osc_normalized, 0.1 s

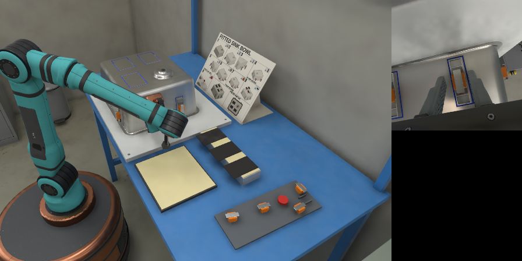R 423 -297 63, 20 83 -53, -97 24 1, 36. Base. Camera -126 -1105 794, 55 56 -63, 71 -70 0

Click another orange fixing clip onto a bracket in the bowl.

[-0.004, -0.039, 0.024, 0.001, 0.002, -0.014, 0.28, 0.000, 0.000, 0.000]
